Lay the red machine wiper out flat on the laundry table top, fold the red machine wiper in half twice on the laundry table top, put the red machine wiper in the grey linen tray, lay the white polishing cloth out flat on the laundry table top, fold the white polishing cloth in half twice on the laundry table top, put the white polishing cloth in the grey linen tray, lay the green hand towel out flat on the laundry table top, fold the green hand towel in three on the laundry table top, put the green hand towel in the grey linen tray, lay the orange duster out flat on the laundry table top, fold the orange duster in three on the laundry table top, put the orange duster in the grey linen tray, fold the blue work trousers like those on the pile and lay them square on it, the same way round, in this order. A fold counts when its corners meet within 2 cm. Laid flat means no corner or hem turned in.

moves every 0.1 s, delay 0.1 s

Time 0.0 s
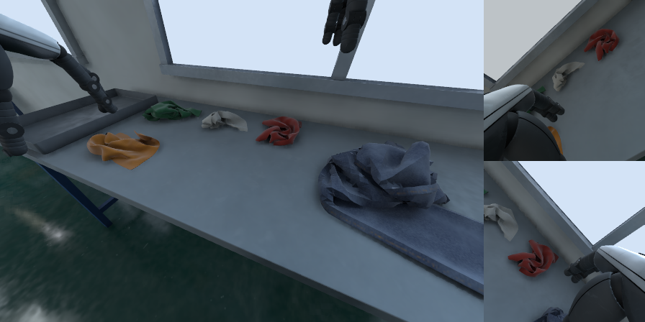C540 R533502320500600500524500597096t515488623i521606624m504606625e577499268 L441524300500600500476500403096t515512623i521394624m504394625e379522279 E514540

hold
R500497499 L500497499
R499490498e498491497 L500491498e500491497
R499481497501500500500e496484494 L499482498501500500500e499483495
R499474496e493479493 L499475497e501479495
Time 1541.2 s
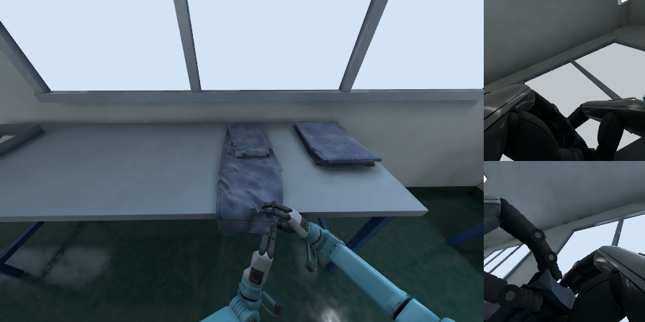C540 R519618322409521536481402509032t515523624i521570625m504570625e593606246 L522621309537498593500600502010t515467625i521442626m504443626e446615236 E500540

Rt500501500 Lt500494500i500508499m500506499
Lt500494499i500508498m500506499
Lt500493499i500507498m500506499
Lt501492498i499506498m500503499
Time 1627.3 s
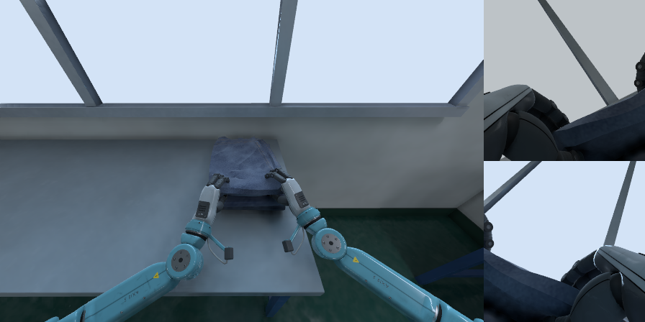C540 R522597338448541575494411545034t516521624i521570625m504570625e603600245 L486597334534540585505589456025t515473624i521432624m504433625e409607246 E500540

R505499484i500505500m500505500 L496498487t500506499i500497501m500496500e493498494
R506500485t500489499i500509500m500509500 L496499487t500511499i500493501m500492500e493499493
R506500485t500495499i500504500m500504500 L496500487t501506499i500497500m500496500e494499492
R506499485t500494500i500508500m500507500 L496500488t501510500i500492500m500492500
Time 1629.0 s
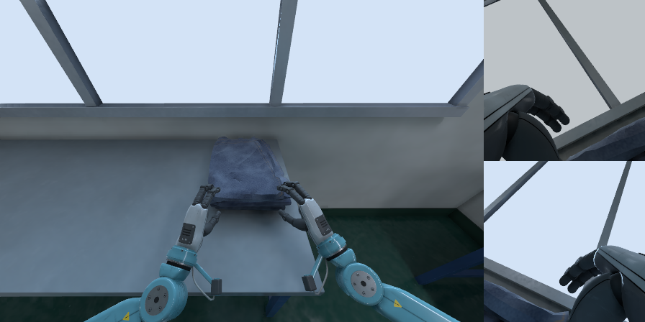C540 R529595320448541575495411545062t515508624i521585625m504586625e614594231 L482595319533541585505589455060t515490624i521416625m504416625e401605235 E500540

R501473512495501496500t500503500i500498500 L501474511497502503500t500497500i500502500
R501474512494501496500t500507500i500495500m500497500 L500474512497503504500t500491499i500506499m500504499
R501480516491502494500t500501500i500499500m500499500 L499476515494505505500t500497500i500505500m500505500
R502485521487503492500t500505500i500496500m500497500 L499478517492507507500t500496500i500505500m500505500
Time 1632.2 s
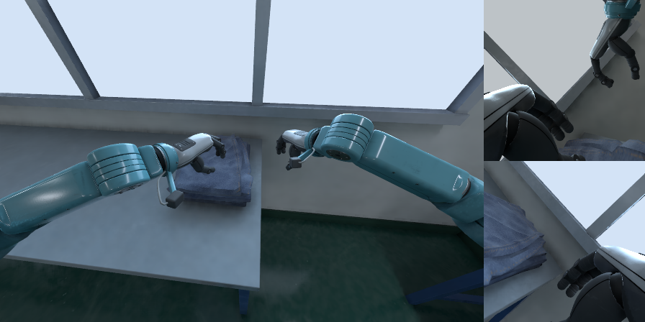C540 R533579348493597525475474593047t515516624i521577625m504578626e607559283 L482570334531585544452553431031t515476624i521430625m504430625e389566276 E500540

B495442520
B495448518
B495454515
B496463512
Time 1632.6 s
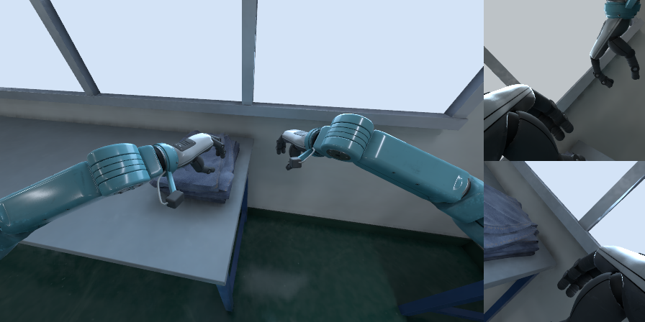C540 R533579348493597525475474593047t515516624i521577625m504578626e607559282 L482570334530585544452553431031t515476624i521430625m504430625e389566276 E500540

B498473509
B499483506
B499492503
B502495505
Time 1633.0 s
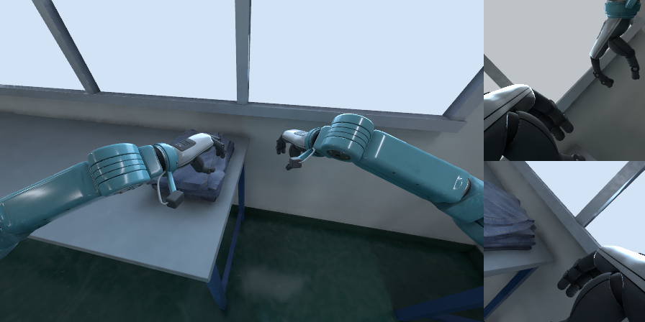C540 R533579348493597525475474593047t515516624i521577625m504578626e606559282 L482570334530585544452553431031t515476624i521430625m504430625e388566276 E500540

B508490514
L500501501 B515480525
B521471536
B527465545
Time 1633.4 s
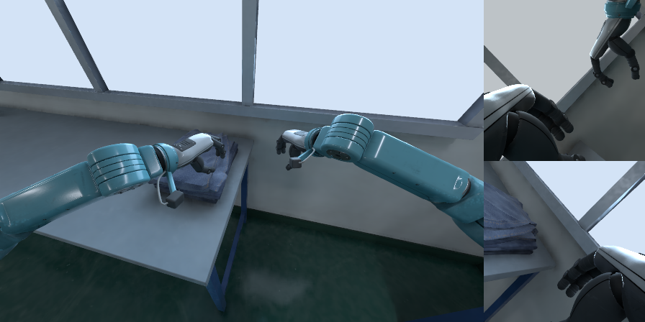C540 R533579348493597525475474593047t515516624i521577625m504578626e607559283 L482570334531585544452553431031t515476624i521430625m504430625e389566276 E500540

B531460552
B535455558
B538451563
B540449566
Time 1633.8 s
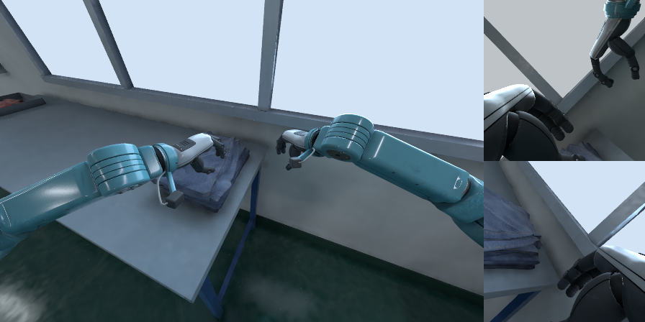C540 R533579348493597525475474593047t515516624i521577625m504578626e606559278 L482570334531584544452554431031t515476624i521430625m504430625e388566277 E500540

B542448568
B542448568
B540450567
B538453563
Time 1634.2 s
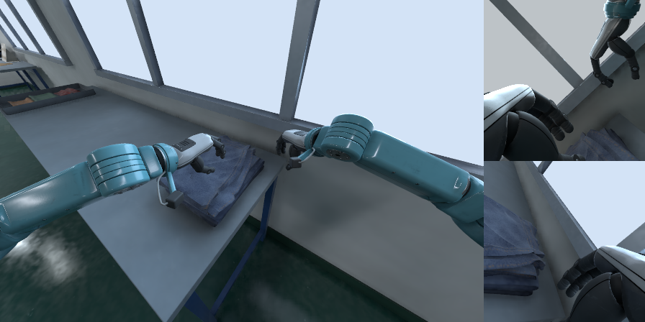C540 R533579348493597525475474593047t515516624i521577625m504578626e605559278 L482570334530585544452553431031t515476624i521430625m504430625e387566276 E500540

B535456558
B531461551
B526466544
B520473535
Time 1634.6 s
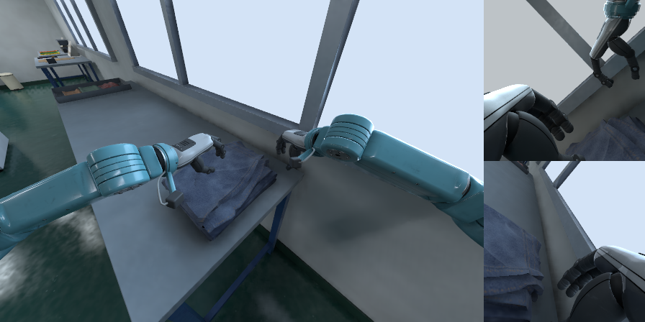C540 R533579348493597525475474593047t515516624i521577625m504578626e606559282 L482570334530585544452553431031t515476624i521430625m504430625e388566275 E500540

B514481525
B508489515
hold
hold
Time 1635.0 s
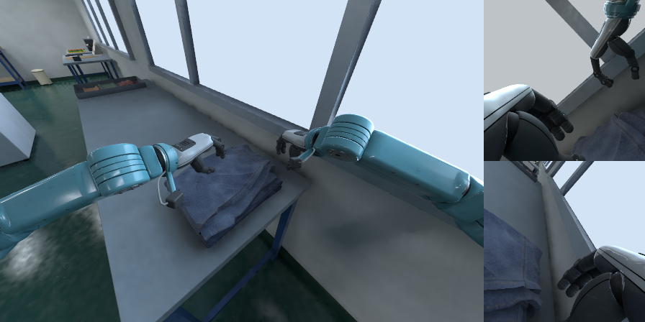C540 R533579348493597525475474593047t515516624i521577625m504578626e606559282 L482570334530585544452553431031t515476624i521430625m504430625e388566275 E500540

R496504508506497502500t500501500m500499500 B500500500
R493509518511493505500
R492513522513491506500i500499500
R492512521514491506500
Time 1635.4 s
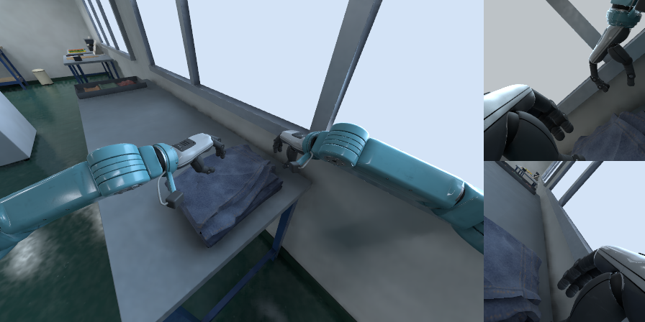C540 R531581353487593533470464589046t515516624i521577625m504577626e607562281 L482570334530585544452553431031t515476624i521430625m504430625e388566275 E500540

R491513521515492506500t500505500i500497500m500498500
R492513521514492506500t500501500i500499500m500499500
R493514516511493504500t500504500i500497500m500498500
R494513511509495503500t500499500i501500500
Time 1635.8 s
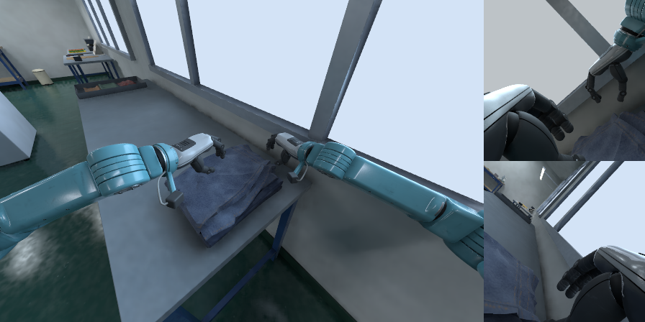C540 R527587363474583550463444574041t515519624i521575625m504576625e606571278 L482570334530585544452553431031t515476624i521430625m504430625e389566275 E500540

R494514510508496503500i501500500
R495514510507496503500i500501500
R497512508
R498509505
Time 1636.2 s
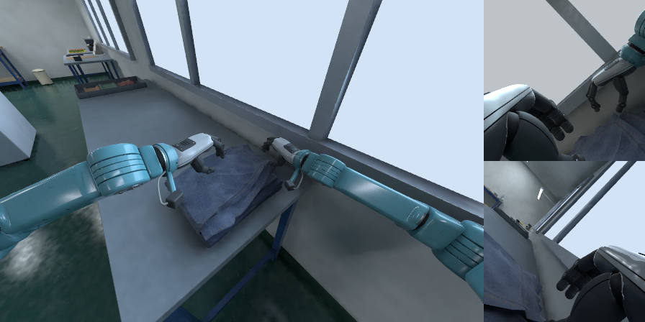C540 R525592367469577556462436567042t515518624i521575625m504575625e604576276 L482570334530585544452553431031t515476624i521430625m504430625e389566276 E500540

R498507503
R498506503
R499504502
hold
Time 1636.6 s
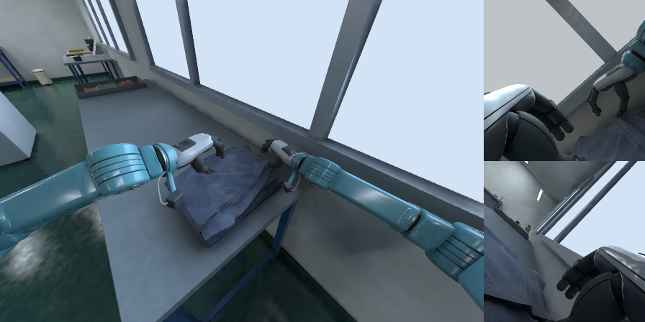C540 R524595368469577556462436567042t515518624i521575625m504575625e602578277 L482570334530585544452553431031t515476624i521430625m504430625e389566276 E500540

hold
hold
R500504500504500503500t500502500i500499500m500499500
R500508499507500504500t500507499i500496499m500497499
R498509500508500505500t500501500i500499500m500499500
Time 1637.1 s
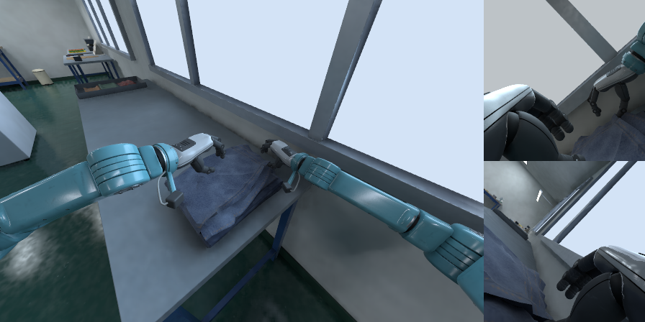C540 R524596369467574558463433564040t515519624i521575625m504574625e601582274 L482570334531585544452553431031t515476624i521430625m504430625e389566276 E500540

R496505503508500505500t500506499i500496499m500497499
R496504505505500503500t500500501i500499500m500498500
R497502505t500502500m500499500
R497500505t501507499i500496500m500498500
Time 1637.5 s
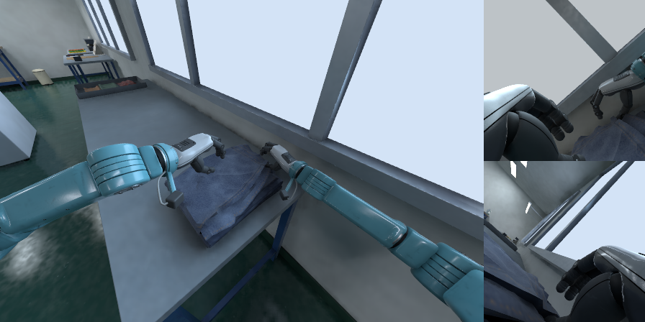C540 R522597370463567564467426558033t515524624i521571625m504571625e597588272 L482570334530585544452553431031t515476624i521430625m504430625e389566276 E500540

R497500505t500501500i500501501m500501501
Rt500505499i500498500m500498500
Rt500496500i500500501m500499500
Rt500496501i500499500
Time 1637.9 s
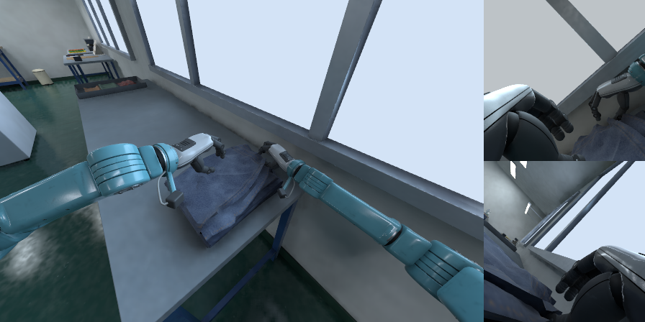C540 R522597371463567564467426558028t515527624i521570625m504570625e596588273 L482570334530585544452553431031t515476624i521430625m504430625e389566276 E500540

Rt500495501
R499501501t500497501
hold
R500500500
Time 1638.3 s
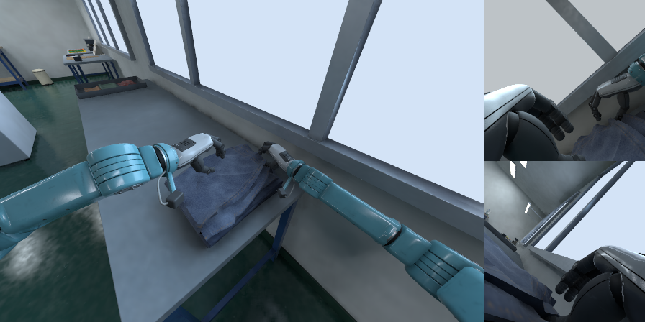C540 R521597372463567564467426558032t515523625i521569625m504570625e596588273 L482570334530585544452553431031t515476624i521430625m504430625e389566276 E500540

hold
R500500500498500499500t501500500
R499500501493501496500t501501500
R498500501490502494500t500502500i500499500m500499500e508474517
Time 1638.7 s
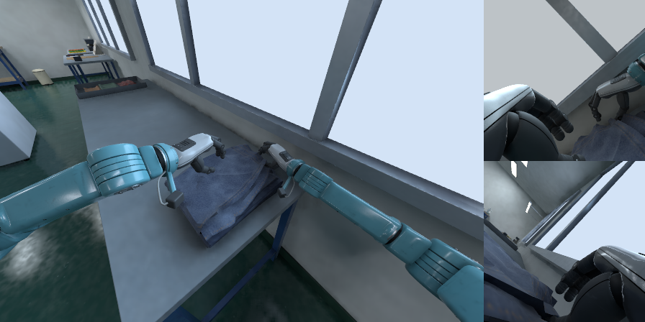C540 R521597372464569563466428560032t515523625i521569625m504570625e596587273 L482570334530585544452553431031t515476624i521430625m504430625e389566276 E500540

R499500500489502494500e507472517
R499500500489501494500t500503499e503475516
R499499500488501494500t501501500m500499500
R498500501487502493500t501503500i500499500
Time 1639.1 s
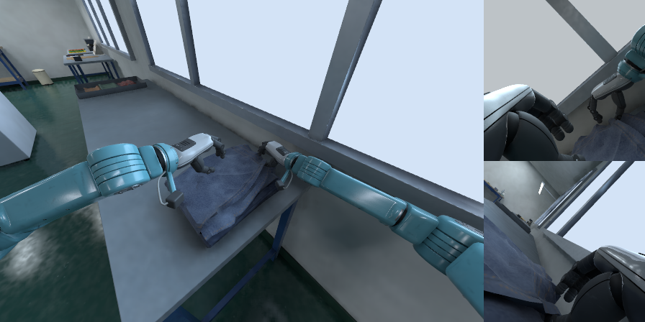C540 R521598371473582550461443573028t515526624i521569625m504569625e598575282 L482570334530585544452553431031t515476624i521430625m504430625e389566276 E500540

R497501502486502493500t501506499i500497499m500499500
R497502502486502493500t500501500i500499500
R498501503485502492500t500504499i500497500m500498500
R499501501488502494500t501510498i500493499m500496499
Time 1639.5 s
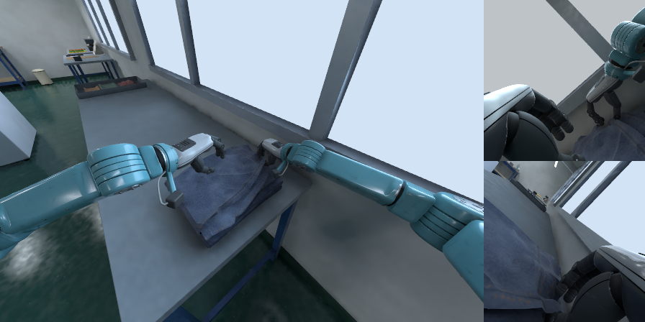C540 R521599371482592535459461582024t515529624i521567625m504568625e596568287 L482570334530585544452553431031t515476624i521430625m504430625e389566276 E500540

R500501497494501497500t502520494i499487496m500493498
R502503495t503524491i499484495m500491497
R502501496t502519492i500488495m500492497
R501501498i500489496
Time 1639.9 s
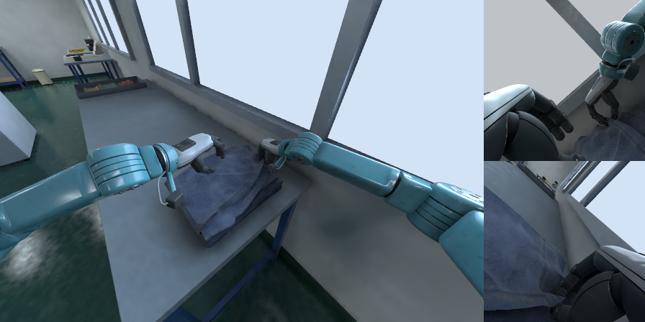C540 R521600370487595528459469586001t516542621i521558623m504558622e594564289 L482570334530585544452553431031t515476624i521430625m504430625e389566276 E500540

Rt502516494i500488496m500496500
R500500499t502516493i499487496
Ri499486495m501496499
R500500500t502518492i499484495m501495499
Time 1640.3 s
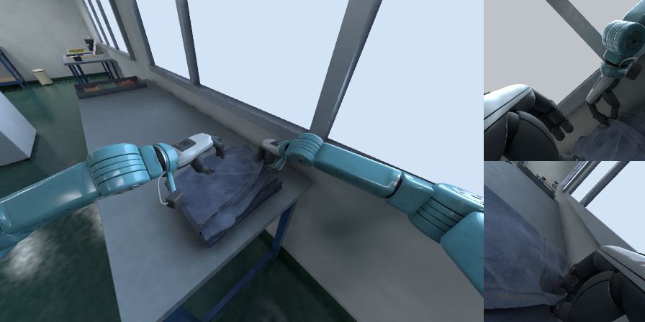C540 R521600370487595528459469586000t516543621i521558624m504556622e594564289 L482570334531585544452553431031t515476624i521430625m504430625e389566276 E500540

Ri499484494
hold
Rt502520491i498484493m500495498
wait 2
R501496499t502521490m500495498
R502493498
R503491497
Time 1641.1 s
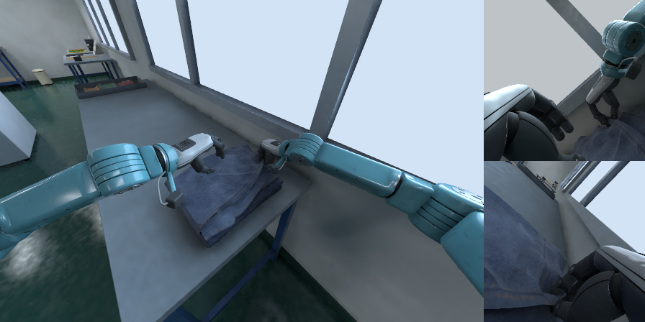C540 R522599369487595528459469586000t517543622i523557624m505554623e595564289 L482570334531585544452553431031t515476624i521430625m504430625e389566276 E500540

R504491497i497483493
R506493497
R508495495m500495498
R509496494
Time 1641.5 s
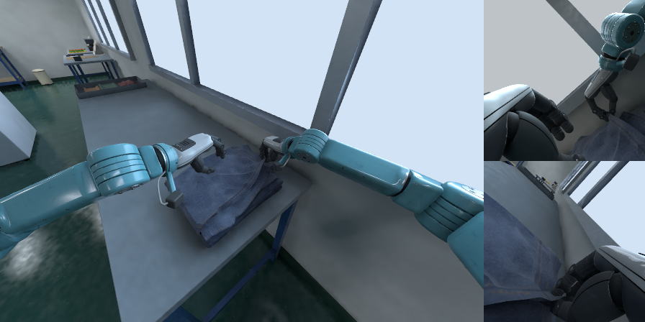C540 R523596368487595528459469586000t516543622i524556625m504554623e597562288 L482570334531585544452553431031t515476624i521430625m504430625e389566276 E500540

R509497494
R508499494t502521490m500495498e509496495
R509501494e510496495
R509501494i496483493
